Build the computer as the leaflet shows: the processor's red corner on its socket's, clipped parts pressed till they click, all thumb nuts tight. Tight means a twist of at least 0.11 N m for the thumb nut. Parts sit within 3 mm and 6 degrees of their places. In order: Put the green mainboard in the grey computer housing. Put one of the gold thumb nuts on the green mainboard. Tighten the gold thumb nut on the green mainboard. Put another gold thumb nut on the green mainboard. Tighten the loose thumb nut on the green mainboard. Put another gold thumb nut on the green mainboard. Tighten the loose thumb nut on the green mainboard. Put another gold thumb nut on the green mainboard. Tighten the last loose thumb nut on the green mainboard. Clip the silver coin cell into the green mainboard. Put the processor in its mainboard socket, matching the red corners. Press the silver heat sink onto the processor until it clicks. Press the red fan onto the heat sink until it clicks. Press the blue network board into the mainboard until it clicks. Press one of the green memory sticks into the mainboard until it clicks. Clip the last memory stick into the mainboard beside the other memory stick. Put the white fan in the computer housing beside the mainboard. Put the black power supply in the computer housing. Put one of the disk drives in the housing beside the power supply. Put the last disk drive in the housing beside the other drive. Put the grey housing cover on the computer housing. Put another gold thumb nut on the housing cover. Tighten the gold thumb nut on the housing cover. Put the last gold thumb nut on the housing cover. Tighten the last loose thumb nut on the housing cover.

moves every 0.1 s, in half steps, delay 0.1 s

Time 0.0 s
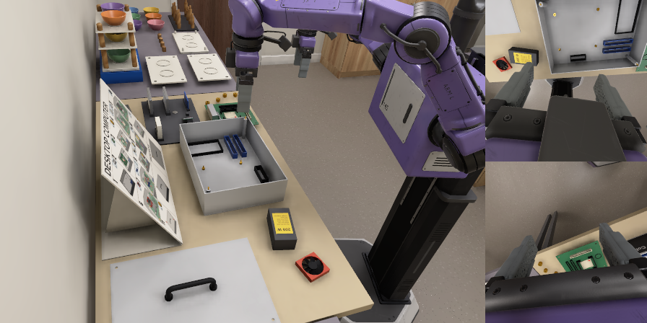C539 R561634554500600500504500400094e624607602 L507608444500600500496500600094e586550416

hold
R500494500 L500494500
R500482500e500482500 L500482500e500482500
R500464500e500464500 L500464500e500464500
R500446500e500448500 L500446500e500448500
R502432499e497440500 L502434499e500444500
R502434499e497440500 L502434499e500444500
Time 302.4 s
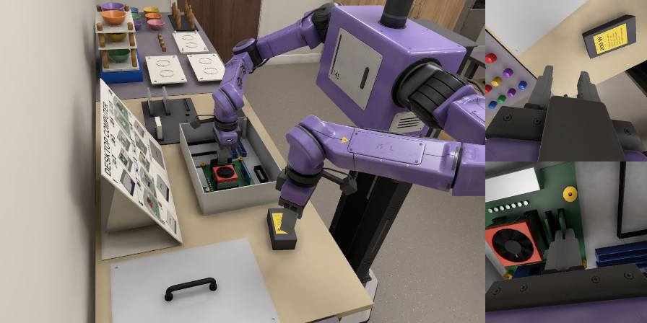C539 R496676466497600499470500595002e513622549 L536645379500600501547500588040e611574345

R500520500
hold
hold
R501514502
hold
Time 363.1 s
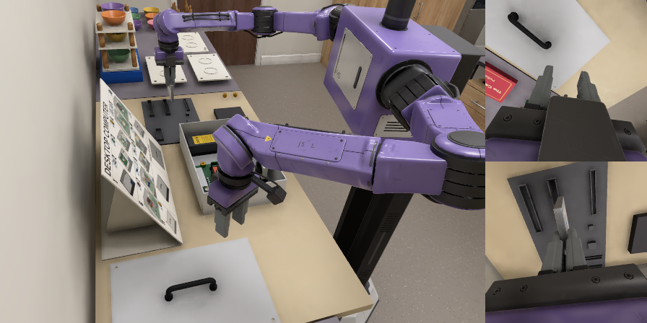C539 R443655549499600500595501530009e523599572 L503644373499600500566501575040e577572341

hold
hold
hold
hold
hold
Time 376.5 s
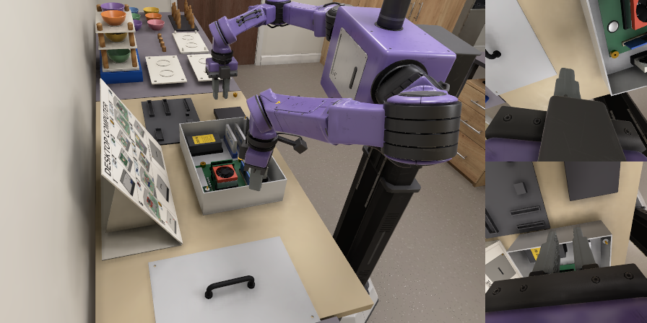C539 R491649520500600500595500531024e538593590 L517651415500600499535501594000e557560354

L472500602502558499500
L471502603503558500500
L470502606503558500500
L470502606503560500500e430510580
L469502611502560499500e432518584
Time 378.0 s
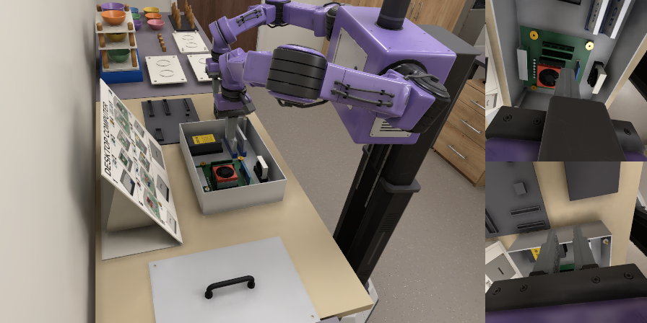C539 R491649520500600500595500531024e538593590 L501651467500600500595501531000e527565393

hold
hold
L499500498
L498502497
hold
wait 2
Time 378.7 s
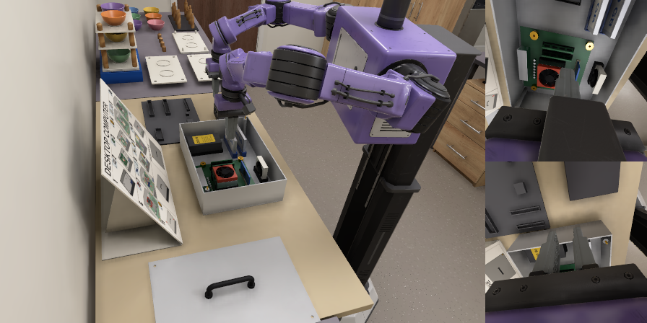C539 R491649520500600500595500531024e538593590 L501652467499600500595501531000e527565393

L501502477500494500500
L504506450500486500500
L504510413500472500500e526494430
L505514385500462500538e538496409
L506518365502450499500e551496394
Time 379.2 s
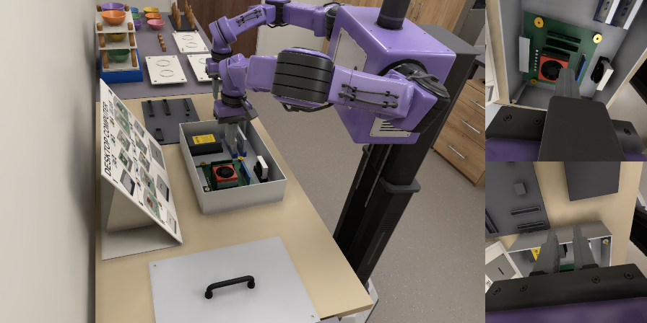C539 R491649520500600500595500531024e538593590 L501653456499600500590501543019e530564384

L507518356502442499500e560496395
L508518354499436498500e566498397
L508518354499432498500e573500403
L508520354499430498500e577506409
L506520352499428498500e584510412
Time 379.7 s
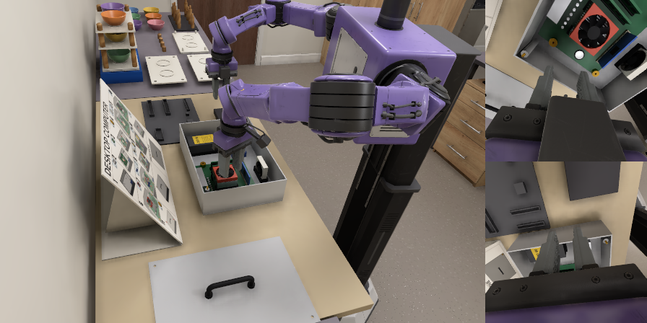C539 R491649520500600500595500531024e538593590 L503657426499600501564500577038e544564363

L506520352499426498500e586514421
L508520351499426498500e589518428
L506520352499426498500e591522434
L506520352497428500500e589526443
L505518350497430500500e585534451
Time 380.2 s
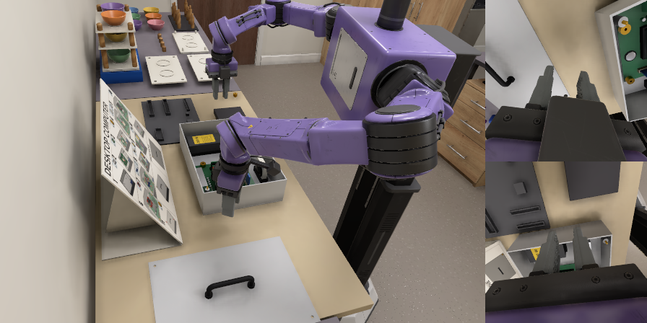C539 R491649520500600500595500531024e538593590 L504661396500600501517499598038e562569348

L506518352497434500500
L508518354499442498500
L506518362500448500500
L504516383500460500500
L503512412497472500500
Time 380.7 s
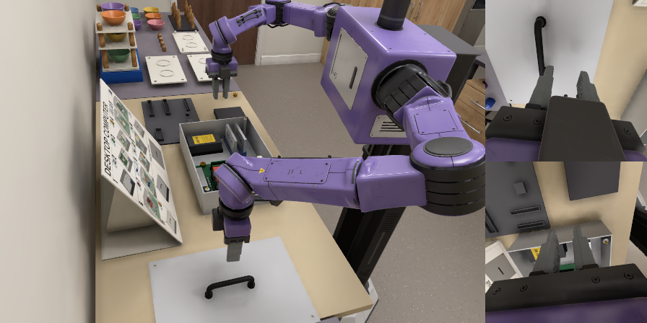C539 R491649520500600500595500531024e538593590 L505664368500600501477499597038e578575341

L503506446497484500500
L501502474
hold
hold
hold
L500524497
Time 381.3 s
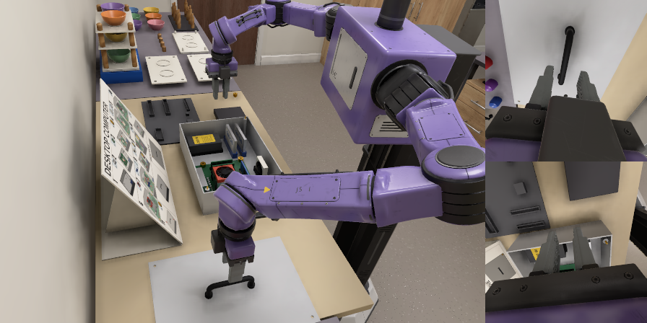C539 R491649520500600500595500531024e538593590 L506665362500600500470500596038e580577340

L505548496
L505564496
L503560498
L502548499
L500538500e485508503
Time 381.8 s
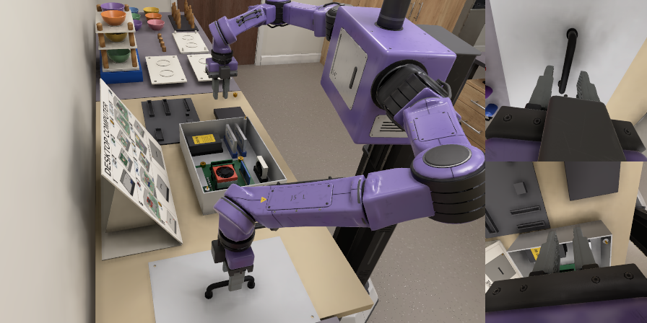C539 R491649520500600500595500531024e538593590 L506675361500600500470500596038e575577341

L500524500
L500512500
hold
hold
L500500500500498500462
hold
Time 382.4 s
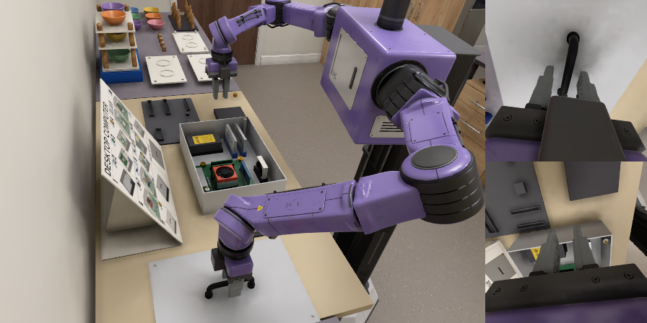C539 R491649520500600500595500531024e538593590 L506679361500600500471500596038e574578341

hold
hold
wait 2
L500478500
L500458500
L500440500
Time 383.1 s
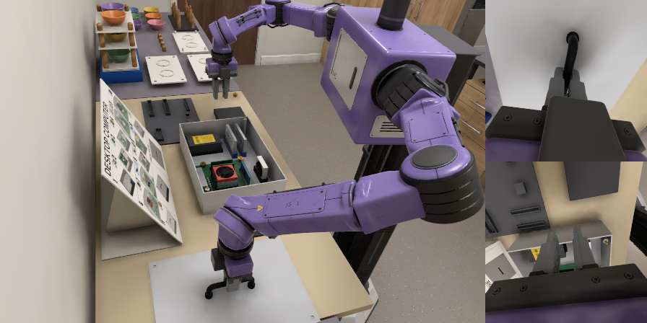C539 R491649520500600500595500531024e538593590 L506678361500600500470500595011e575578341

L501438502
L501452504
L500470503
hold
hold
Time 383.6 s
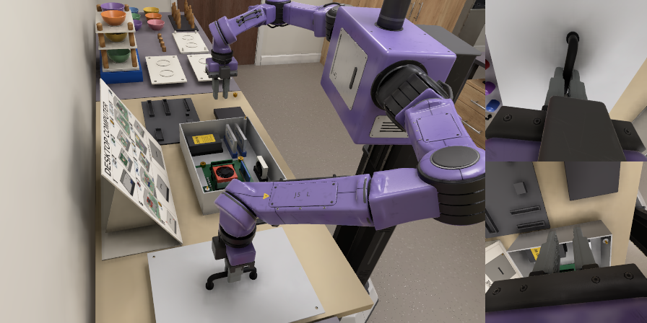C539 R491649520500600500595500531024e538593590 L506669361500600500470500595011e579577340

hold
hold
hold
hold
L501494502
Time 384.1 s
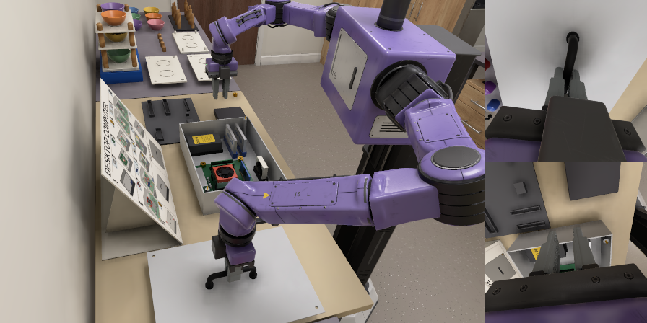C539 R491649520500600500595500531024e538593590 L506668361500600500470500595011e579577340

hold
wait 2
L501474502
L501448502
L500412503
L505388504500502500500
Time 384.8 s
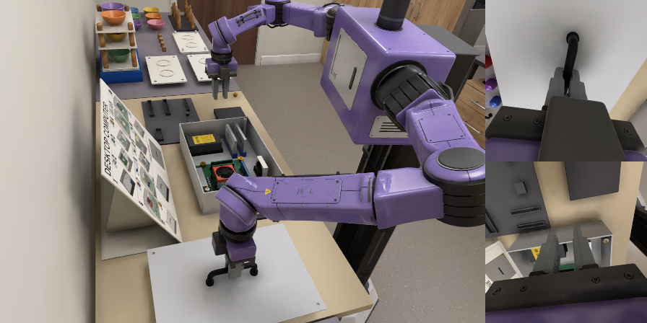C539 R490649520500600500595500531024e538593590 L507662361500600500470500595011e582577340

L528394519500514500500
L554416540500526500500
L561450577500538500500
L549474608501546502500
L522488630500552500500e457462506
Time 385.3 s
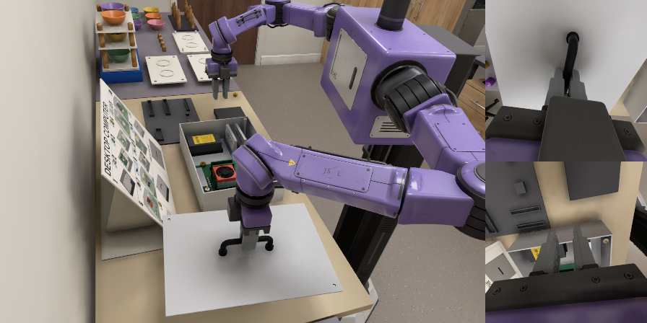C539 R491648520500600500595500531024e538593590 L515647371500600500487500599011e591582338

L500494640500556500500
L487496643499558498500
L482498639500558500500
L481496635500560500500
L482496632503560500500
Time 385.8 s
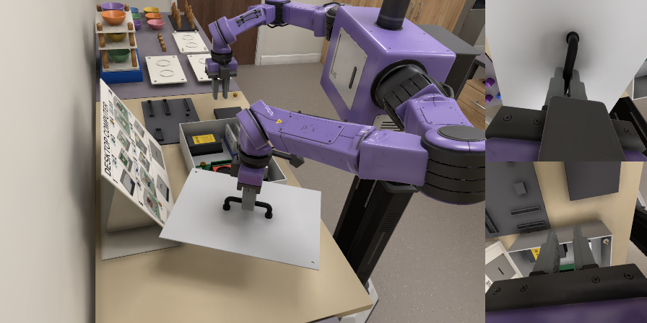C539 R490649520500600500595500531024e538593590 L513647398500600499527501596011e572567344

L481496630503560500500e392460566
L481496630502558499500e396472571
L481496630500558500500e399480578
L479496631500560500500e402486586
L479496634501560502500e406492592
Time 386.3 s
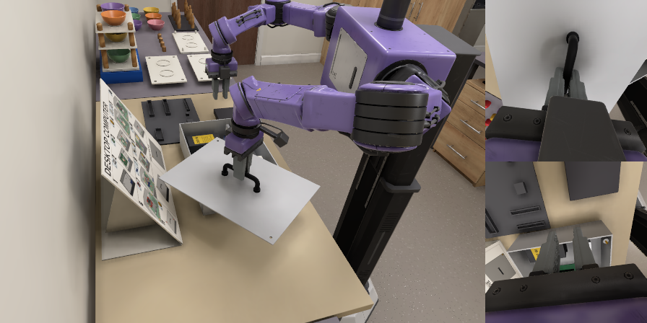C539 R490649520500600500595500531024e538593590 L508647424500600499564500577011e550560359

L478496640501558502500e411498599
L477498642501556502500e416506605
L478502644503554500500
L477506642503550500500
L479510634503544500500
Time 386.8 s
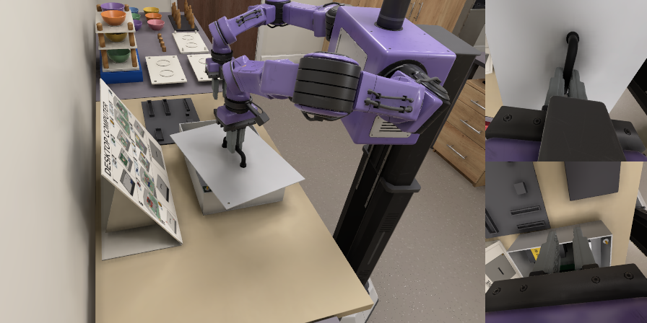C539 R491649520500600500595500531024e538593590 L503648452500600500589500546011e533561380

L484514608501532502500e455528592
L490518579501522502500e469528567
L494514544
hold
L499500506
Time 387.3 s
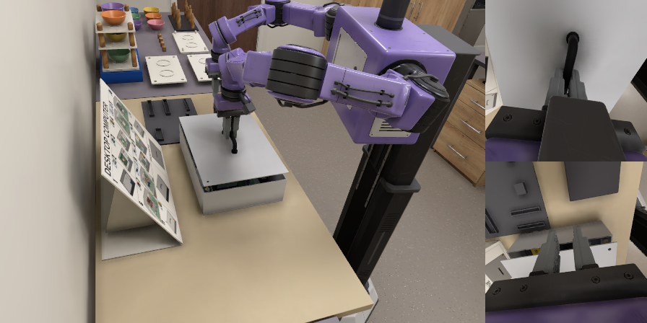C539 R491649520500600500595500531024e538593590 L501651467500600500595500532011e527565393

hold
hold
L501496502
L501500502
L502510499
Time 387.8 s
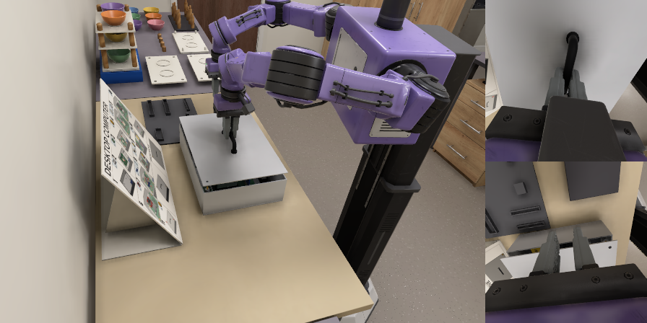C539 R491649520500600500595500531024e538593590 L501652467500600500595500532011e526566393

L502516499
L502518499
L502516499499500498500
L502516499
L501512502
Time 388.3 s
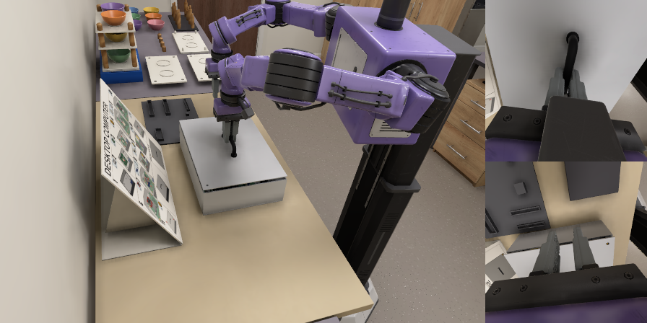C539 R491649520500600500595500531024e538593590 L501656467500600500595500532011e526568394

L501506502
hold
hold
L501500502500500500519
hold
hold
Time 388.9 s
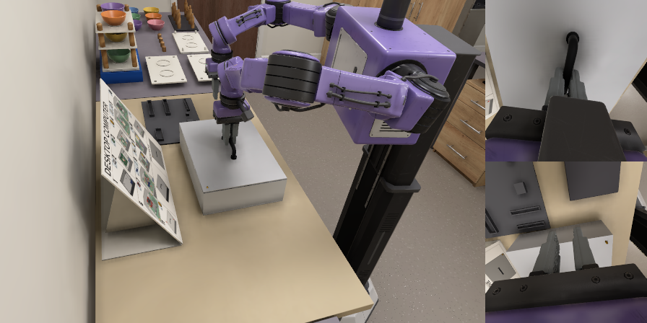C539 R491649520500600500595500531024e538593590 L501657467500600500595500532026e525568395

hold
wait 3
L502500499
L500500497
hold
hold
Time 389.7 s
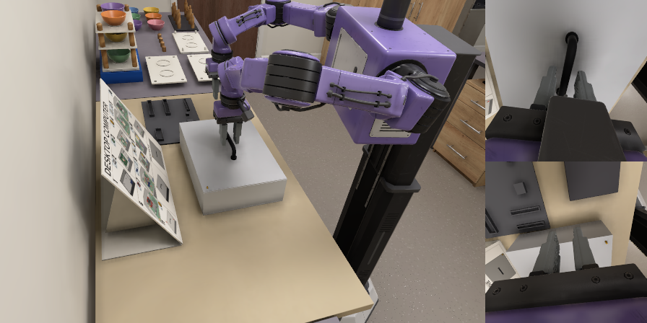C539 R491649520500600500595500531024e538593590 L501657467500600500595500532030e525568395

hold
hold
R501504519500494500500 L503480493
R502508540500488500500 L506458481500498500500
R504516574500476500500e551502537 L514440451500492500500e526462444
R506522597500464500512e569500544 L524434421500486500500e542458415
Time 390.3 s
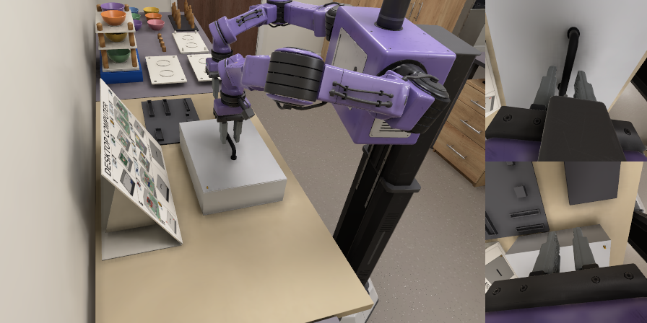C539 R491650525500600500593500536024e541593593 L501652464500600500594500533030e527565391

R507528616500452500500 L533444389500480500500e557462392
R508528623500444500500 L538458371500476500500e570470382
R506530627500438500500 L541474362500474500500e581482380
R507530629500436500500 L541484359499472498500e589494381
R506532631501434502500 L541492359499470498500e598504387
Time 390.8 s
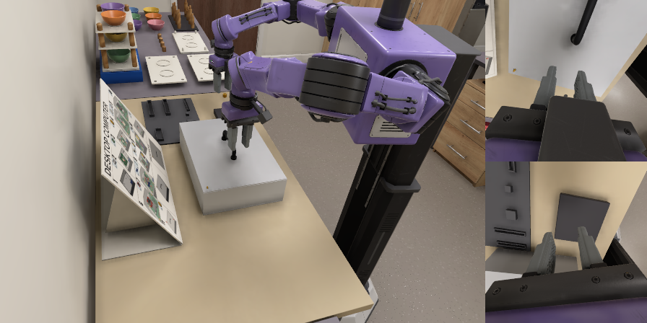C539 R492655547500600500576500565036e554592600 L508644443499600501589501546030e538559373

R508532630501434502500 L541496359499468498500e609516391
R507536629501436502500 L543500358499466498500e618528397
R507538626500438500500 L543500358499466498500e628540404
R507546619500446500500 L543500358499466498500e637558413
R506550607500454500500 L543502358499468498500
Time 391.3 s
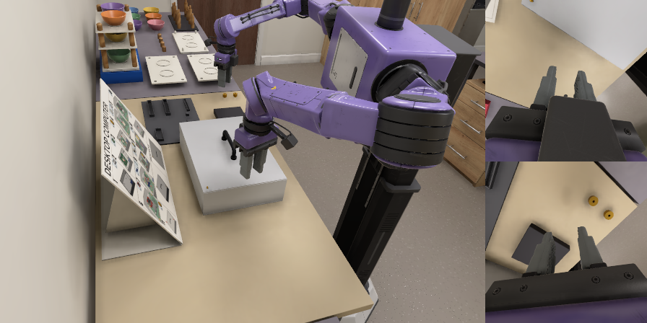C539 R493663576500600500537500593036e569586605 L517643411499600501575500566030e566565346

R504550581501468502500 L541502359498468497500
R503544555501480502500 L543504358498470497500
R503530528 L543504358498470497500
L543504358499472498500
L541506362497474500500
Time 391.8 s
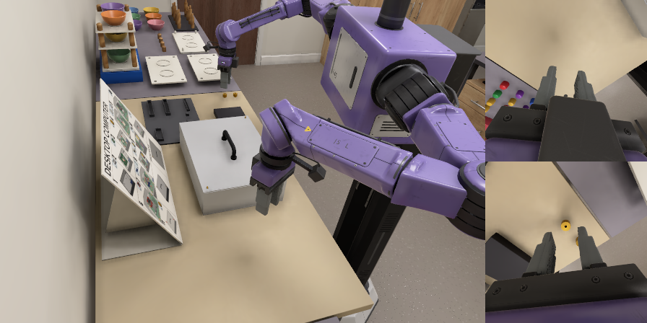C539 R494671587500600500522500597036e570586605 L525643383499600501559499581030e597587338

L540506367497478500500
L535508391496482498500
L526508417498488497500
L516508451
hold
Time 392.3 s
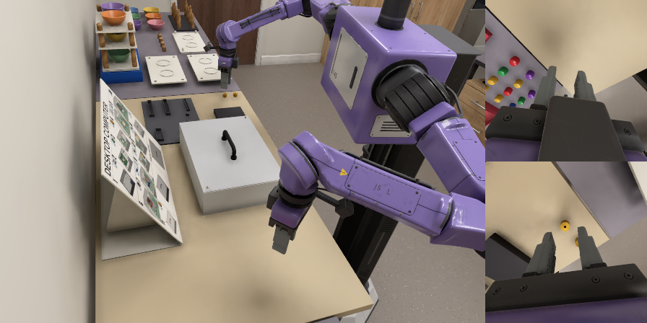C539 R494671587500600500522500597036e570586605 L531644362499600501549500587030e612601342

L503502490
hold
hold
hold
R499524498
R498548497500498500500
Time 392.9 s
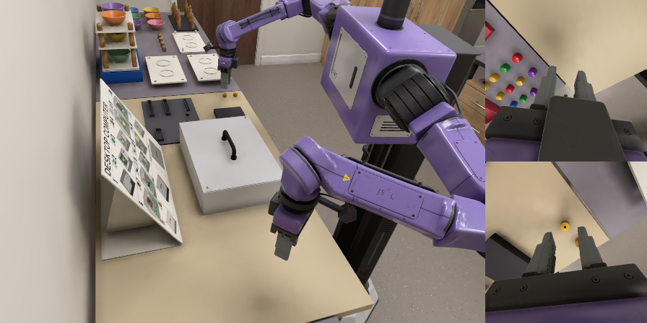C539 R494671587500600500522500597036e570586605 L532644361500600500549500587030e613602343

R500560497
R500554497
R500542500
R502532499
R500520500
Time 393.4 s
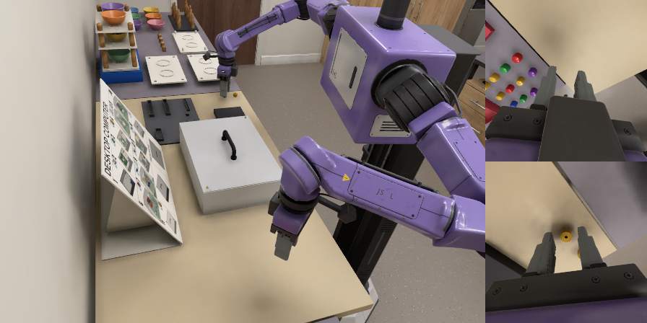C539 R493682587500600500521500598036e566589604 L532644361500600500549500587030e613602343

R500510500
R500504500
hold
hold
hold
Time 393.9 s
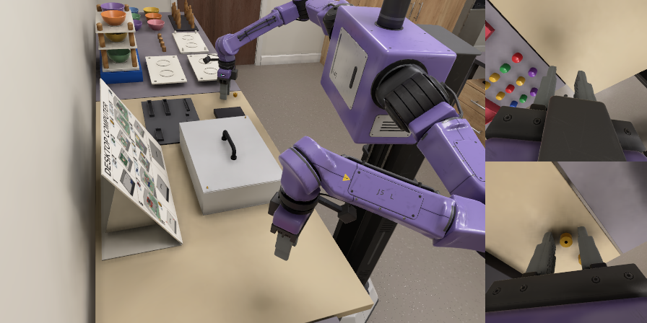C539 R494684587500600500521500598036e566590604 L532644361500600500549500587030e613602343

R500500500500500500464
hold
hold
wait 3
R500478500
R500456500
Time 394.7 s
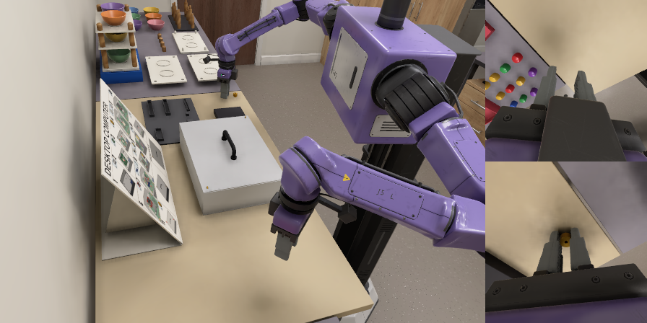C539 R494683587500600500521500598017e566590604 L532644361500600500549500587030e613602343

R500440500
R500440500
R500458500
hold
R500494500
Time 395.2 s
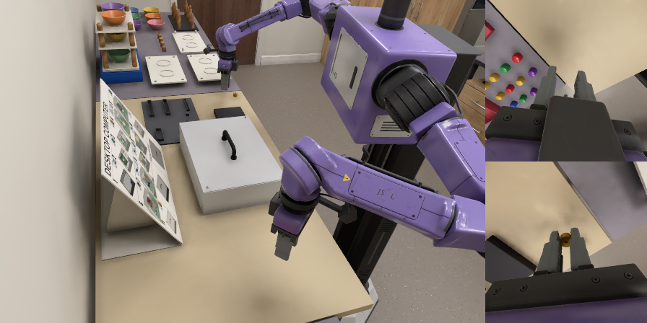C539 R494673587500600500522500598017e569587605 L532644361500600500549500587030e613602343

R500498500
hold
hold
R505494479500492500500
R512490455500482500500
R520480422500466500500
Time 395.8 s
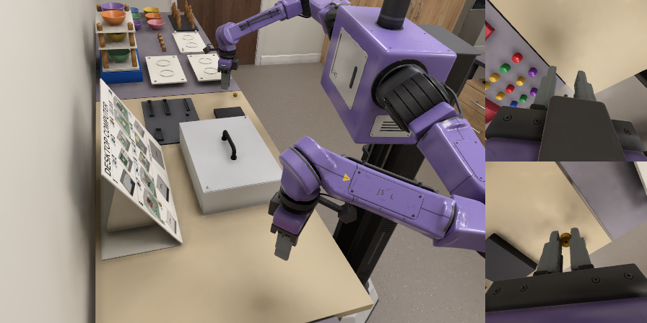C539 R494673584500600500518500598017e569587605 L532644361500600500549500587030e613602343

R528474396500450500500
R532470378500434500500
R535468368499422498500
R536468365499416498500
R536466365499410498500
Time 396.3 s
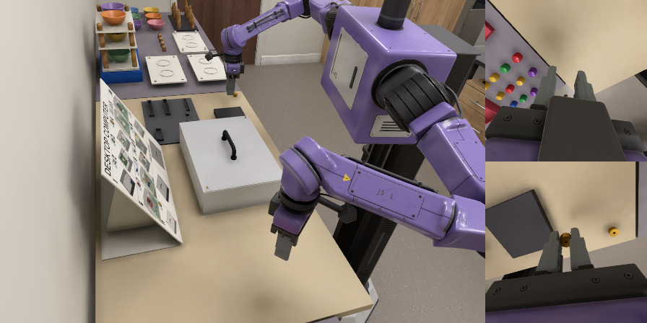C539 R500667561500600500473500596017e568587605 L532644361500600500549500587030e613602342

R536466365499408498500e454526484
R536466365500408500500
R536468365499412498500
R535468364500416500500
R535468368499422498500
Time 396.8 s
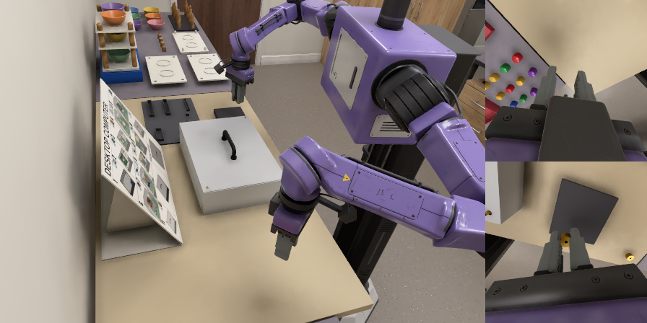C539 R508660533500600500421500562016e556593601 L532644361500600500549500587030e612602342

R533470375500432500500 L500500500500498500500
R528474398500448500500
R521480423500464500500e442522461
R512488455
hold
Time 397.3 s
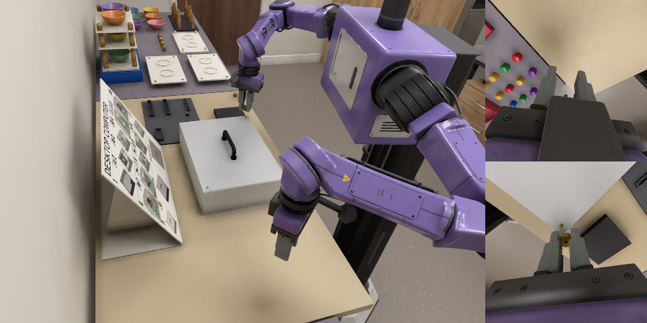C539 R513655513500600501405500530016e542598592 L532644361500600500549500587030e613602342

hold
hold
hold
R500500500498488501500
R500500500498478501500
R500500500500470500500
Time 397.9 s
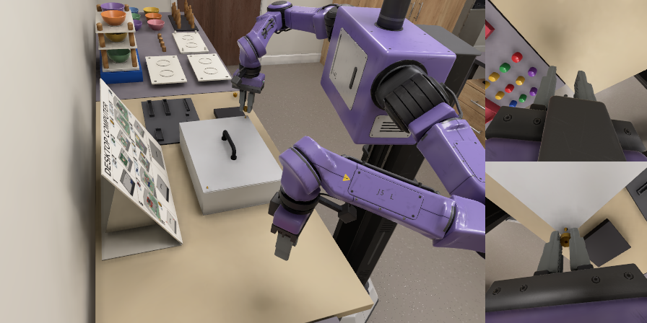C539 R513655512500600500404500527016e541598592 L532644361500600500548500587030e613602342

R501500502500468500500
R503500500500468500500
R502502499500470500500
R502514499500478500500
R500526500
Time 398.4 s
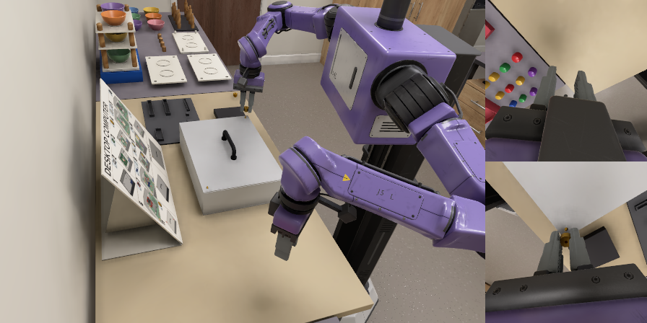C539 R513655512500600500400500505016e541599591 L532644361500600500548500587030e613602342

R500534500
R500530500e504516499
R500522500e504514499
Re504512499
hold
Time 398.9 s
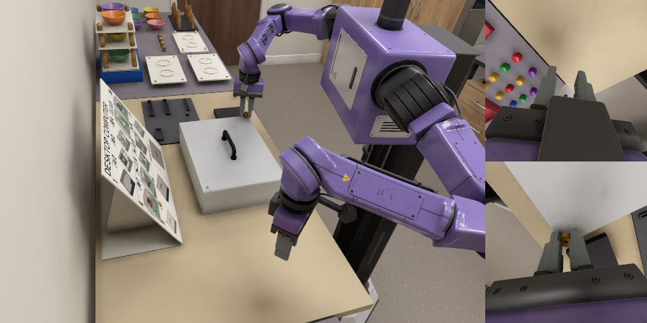C539 R513661512500600500400500502016e542601591 L532644361500600500548500587030e613602342

hold
R500498500
hold
R500500500
R500502500
R500504500500524500500
R500504500500566500500
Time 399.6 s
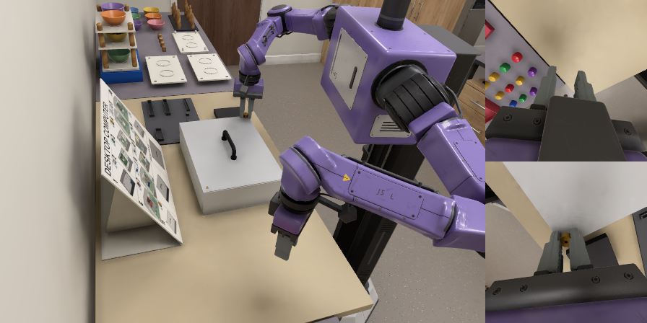C539 R513661512500600500400500502016e542602591 L532644361500600500548500587030e613602342

R500504500500606500500
R502504499500630500500e498494501
R502504499500638500500
R502504499500640500500
R502504499500640500500e497494500
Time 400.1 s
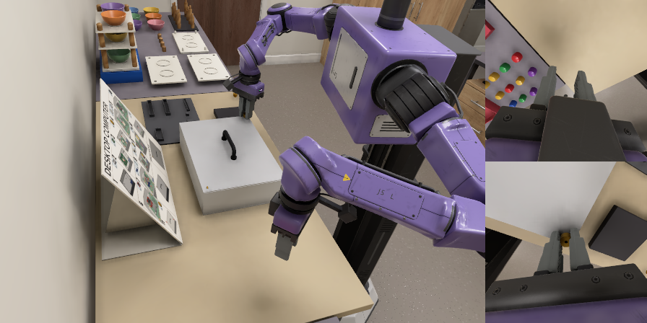C539 R513661512500600500435500576016e541600591 L532644361500600500548500587030e613602342

R502504499500642500500
R502504499500642500500e499500498
R500504497500642500500
R502504496500642500500
R502504496500642500500e496498498
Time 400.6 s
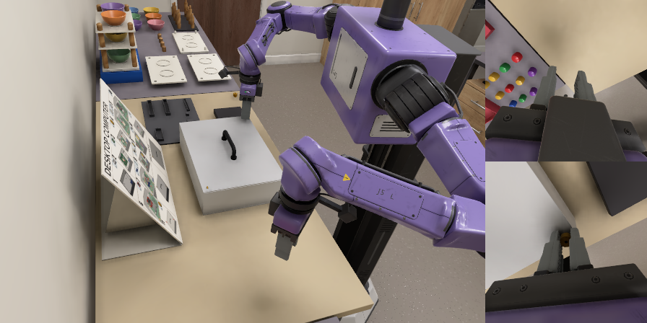C539 R513661512500600500528500596016e541598591 L532644361500600500548500587030e613602342

R500504497499642498500
R500504497499642498500
R500504497499642498500e497492500
R499504496500642500500
R499504496500642500500e496498498
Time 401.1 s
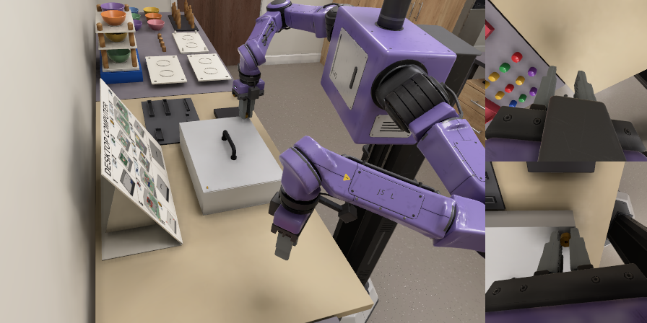C539 R513661512500600500596500529016e540597591 L532644361500600500549500587030e612602342

R499504496500640500500
R499504496499640498500
R498504497499642498500e498494501 L499502498
R498504497499642498500
R498504497500642500500e497496500
